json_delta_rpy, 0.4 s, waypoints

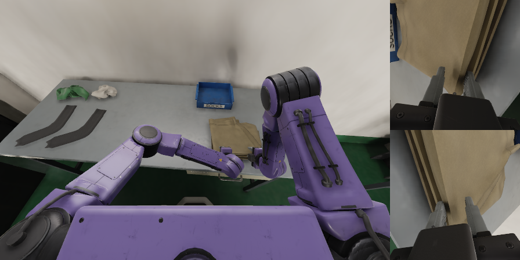R 405 -309 866, 62 -1 -78, 78 -2 62, 36. L 408 -148 867, 63 -1 -78, -78 2 -63, 35. Base. Head 0 57. Camera 120 0 1540, 54 0 -84, 0 -100 0

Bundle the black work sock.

{"right": {"position": {"x": -15.0, "y": 0.0, "z": 20.0}, "rotation": {"roll": -0.1, "pitch": -0.1, "yaw": 0.0}, "grip": 0.47}, "left": {"position": {"x": -15.0, "y": 0.0, "z": 20.0}, "rotation": {"roll": 0.0, "pitch": 0.4, "yaw": 0.0}, "grip": 0.47}}
